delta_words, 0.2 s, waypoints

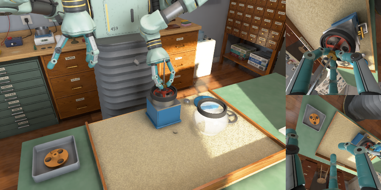R -185 257 594, 0 100 0, 92 0 39, 82, tips 0 -101 137, 20 12 146, -20 11 146. L 72 430 734, 22 88 -42, -40 47 79, 15, tips 0 11 144, 17 -8 146, -13 -9 144. Base. Camera 1393, -2 55 84, 100 3 0

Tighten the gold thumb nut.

R away 1 close 1t500500500i500500500m500499499 L left 2 up 3 away 1 tipaway 0 close 14t500486492i475511485m520513487 B500500500
